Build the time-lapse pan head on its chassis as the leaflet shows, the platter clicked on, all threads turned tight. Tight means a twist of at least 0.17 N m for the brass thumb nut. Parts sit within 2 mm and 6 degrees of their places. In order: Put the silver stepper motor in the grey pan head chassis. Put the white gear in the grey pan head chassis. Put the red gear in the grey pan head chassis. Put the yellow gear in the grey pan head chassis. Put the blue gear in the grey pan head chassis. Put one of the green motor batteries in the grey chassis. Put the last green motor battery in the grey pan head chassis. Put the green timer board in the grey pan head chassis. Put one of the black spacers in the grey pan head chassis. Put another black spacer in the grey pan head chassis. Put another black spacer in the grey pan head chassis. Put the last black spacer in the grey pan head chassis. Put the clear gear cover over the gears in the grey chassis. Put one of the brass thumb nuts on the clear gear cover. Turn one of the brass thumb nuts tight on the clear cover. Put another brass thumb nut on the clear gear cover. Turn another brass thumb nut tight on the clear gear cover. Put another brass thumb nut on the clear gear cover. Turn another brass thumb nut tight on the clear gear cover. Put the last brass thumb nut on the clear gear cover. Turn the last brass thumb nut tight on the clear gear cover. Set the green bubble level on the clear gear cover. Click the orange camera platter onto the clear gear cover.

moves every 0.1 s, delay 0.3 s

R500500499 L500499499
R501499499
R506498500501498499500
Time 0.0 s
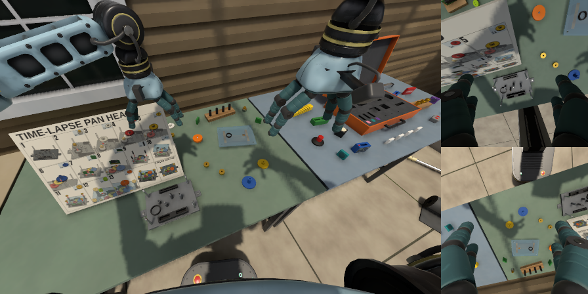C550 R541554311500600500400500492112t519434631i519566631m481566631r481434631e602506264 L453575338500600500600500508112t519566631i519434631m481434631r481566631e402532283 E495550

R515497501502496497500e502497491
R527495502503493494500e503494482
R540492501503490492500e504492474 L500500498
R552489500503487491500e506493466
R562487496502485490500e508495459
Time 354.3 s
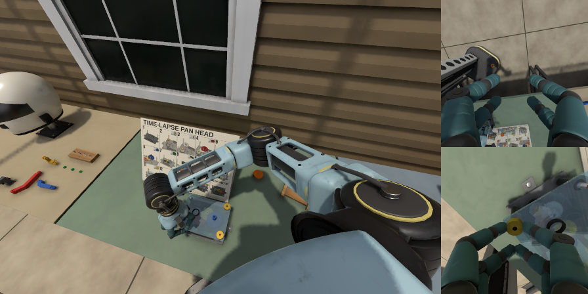C548 R465646289506599489591500542018t518484630i519517631m481507627r481495627e532583322 L374576211500600500410500543040t519528631i519472631m481472631r481527631e405553148 E470548

R490499500501570501500e509518491
R491499502501570501500
R492499503501570501500
R493499505501570500500
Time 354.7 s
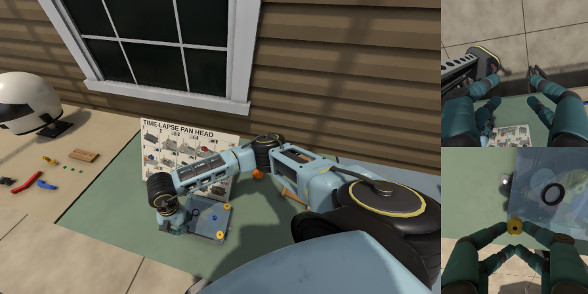C548 R462646289498599488596499472018t518484630i519518631m481507627r481495627e535588320 L374576211500600500410500543040t519528631i519472631m481472631r481527631e405553148 E470548

R494499506501570500500t500511497i500479491
R496499507501570501500
R498499508501571501500
R499499509501571501500t500512496i500481492m500494497
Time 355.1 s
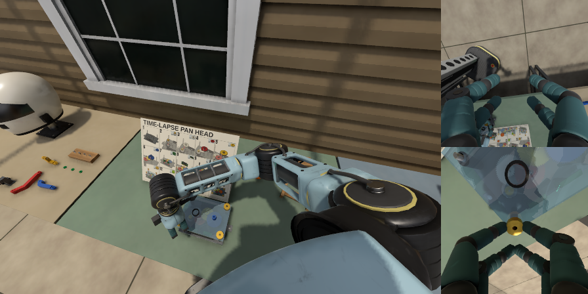C548 R459647291490599494546499411018t519483630i519517631m481507627r481495627e538593317 L374576211500600500410500543040t519528631i519472631m481472631r481527631e405553148 E470548

R501499509501569500500t500511496i500483493m500495498r500505498
R502499507501560500500t500510497i500485494m500497499r500503499
R503499505501548500500t500509497i500486494m500498499r500502499
R502499503501531500500i500487495m500498499r500502499
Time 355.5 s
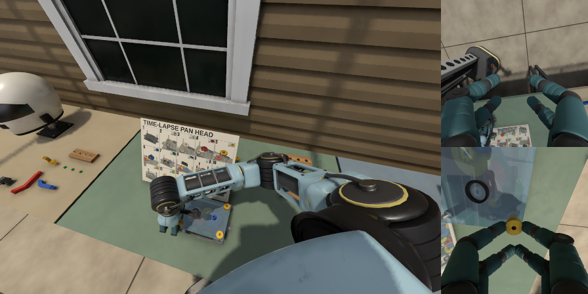C548 R459647295489599504467500406018t519482631i519516631m481507627r481495627e538599312 L374576211500600500410500543040t519528631i519472631m481472631r481527631e405553149 E470548

Rt500508497i500488496m500499500r500501500
Rm500499500
hold
Rt500509497i500488495m500498499r500502499
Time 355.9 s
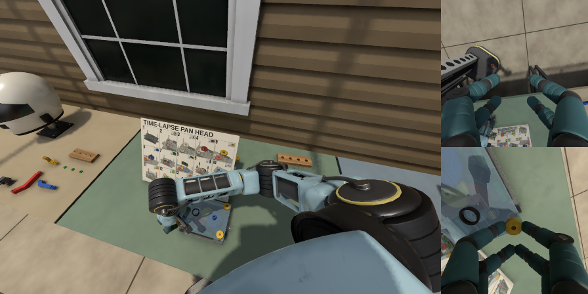C548 R460647296492599508430500429018t519482631i519516631m481507627r481494627e538603309 L374576211500600500410500543040t519528631i519472631m481472631r481527631e405553149 E470548

hold
R499499499500493501500t500505498i500493497
R498499498500481501500t499500500i500500501m500501500r500499500
R497499496500464501500t500498500i500503500m500503500r500497500
R497499494500448501500t500496500i500505500m500505500r500495500
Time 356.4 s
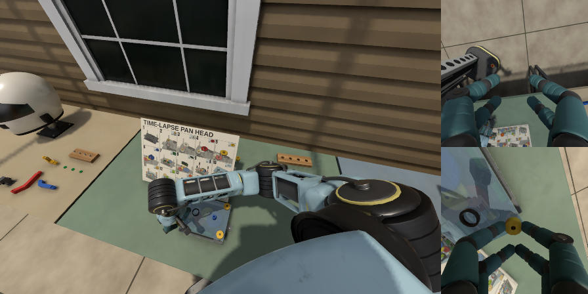C548 R460647296492599508430500429018t519481631i519516631m481508628r481494627e538603309 L374576211500600500410500543040t519528631i519472631m481472631r481527631e405553149 E470548

R498500491499437501500t500496500
R500500490499432500500r500497501
R502499490499431500500t500501500i500502500m500507502r500493502
R504499491500430501500t500501500m500508503r500491503
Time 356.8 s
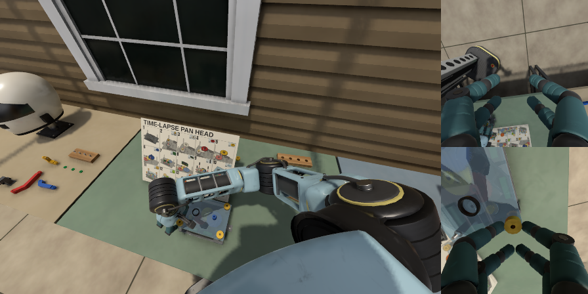C548 R458646294488599503474500403026t519477631i519520631m481511628r481490627e539599313 L374576211500600500410500543040t519528631i519472631m481472631r481527631e406553149 E470548

R506499492499430501500m500508503r500491503
R507499492499430501500i500501500m500506502r500493502
R509499494499430500500
R510499495499430500500
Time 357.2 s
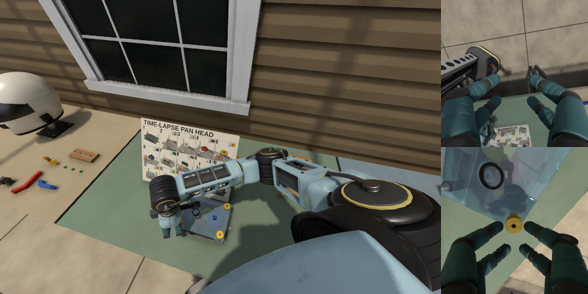C548 R459646291489599495543500410028t519477631i519521631m481518630r481484629e538593317 L374576211500600500410500543040t519528631i519472631m481472631r481527631e405553149 E470548

R511499497499430500500r500498500
R511499499499430501500
R511499501499430501500
R511499502499430501500
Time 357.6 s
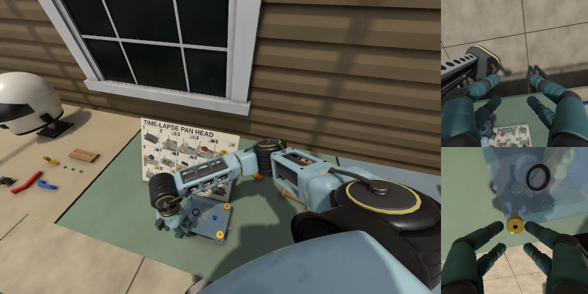C548 R462646289498599488598500479029t519477631i519522631m481522631r481478631e535587321 L374576211500600500410500543040t519528631i519472631m481472631r481527631e406553149 E470548

R510499504500430500500
R508499506500430500500
R507499508500430500500
R506500509499430500500
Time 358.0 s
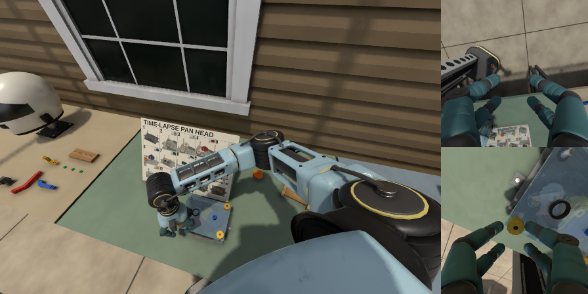C548 R465646289506599489588500548029t519477631i519522631m481522631r481477631e532582323 L374576211500600500410500543040t519528631i519472631m481472631r481527631e406553149 E470548

R504500509499429500500
R502499510499429500500
R499499510500430500500
R498499509500430500500
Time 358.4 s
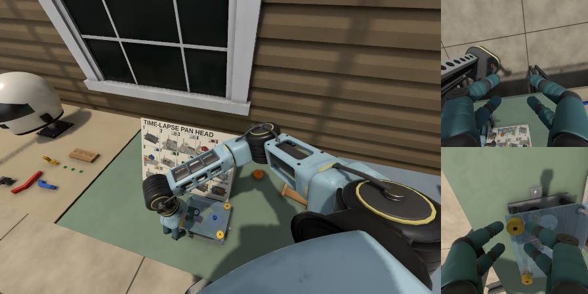C548 R467646292512599497525500597029t519477631i519522631m481522631r481477631e529577324 L374576211500600500410500543040t519528631i519472631m481472631r481527631e406553149 E470548

R497500507500435500500t500505500i500496500m500495500r500504500
R496499506499445500500
R498499503t500505500i500496500m500495500r500504500
R501499500500497500500t500500499i500496500m500497500r500504500
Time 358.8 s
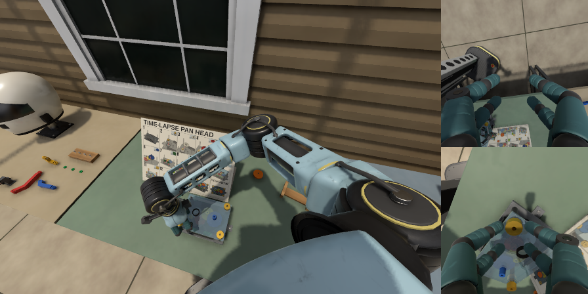C548 R466646296510599508439500579027t519478631i519522631m481521631r481478631e527572325 L374576211500600500410500543040t519528631i519472631m481472631r481527631e406553149 E470548

R504499497500526500500t500504499i500496499m500495499r500504499
R505500495500548500500t500509497i500489496m500489496r500511496
R506500493501561500500t500514495i500483493m500483492r500516493
R505500491501568500500i500483493m500485493r500515494
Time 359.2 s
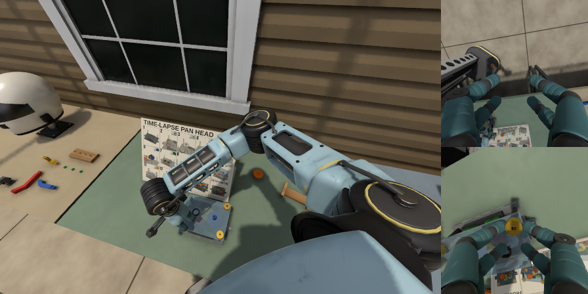C548 R466646296509599509426500568021t519481631i519518631m481516631r481483631e526570326 L374576211500600500410500543040t519528631i519472631m481472631r481527631e406553149 E470548

R503499490501570500500t500514495i500481493m500489495r500511496
R501499490500570500500m500493497r500507497
R499499490500570500500i500481492
R497500490501570500500t500512496i500481492e509518495
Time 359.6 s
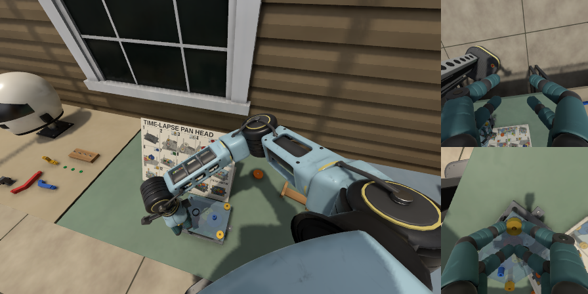C548 R467646294512599502481500598018t519483630i519517630m481505626r481493627e528575325 L374576211500600500410500543040t519528631i519472631m481472631r481527631e405553149 E470548

R495500491501570500500t500511497i500482493m500494498r500505498
R494499492501570500500t500510497i500483493m500495498r500504498
R493499494500570500500t500509497i500484494m500496499r500503499
R492500495500570500500t500506498i500487495m500499500r500501500
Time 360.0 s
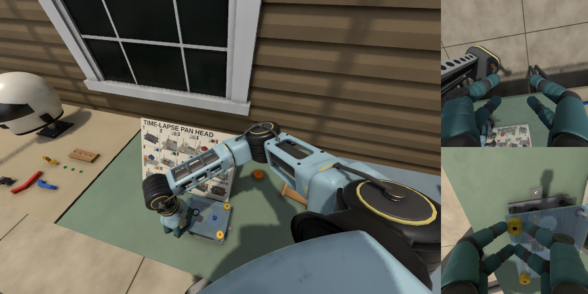C548 R466646291510599493558500581018t519484630i519518631m481505627r481493627e531581323 L374576211500600500410500543040t519528631i519472631m481472631r481527631e406553149 E470548

R491500497500570500500t500504499i500490497m500502501r500498501
R491500499501570500500t500503499i500492497m500504501r500496501
R491500501501570500500t500502500i500494498m500505502r500495502
R492500502501571500500t500501500i500495499m500505502r500494502
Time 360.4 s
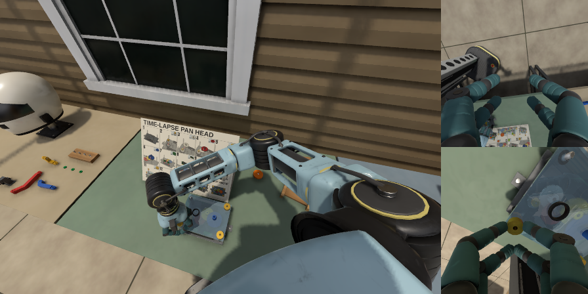C548 R463646289501599488600500503018t519484631i519518631m481506628r481492628e534586321 L374576211500600500410500543040t519528631i519472631m481472631r481527631e406553148 E470548

R493500504500571500500t500503499i500492498m500502501r500498501
R494500506500570501500
R496500508501570501500
R498500508501570500500i500491497m500499499r500502499
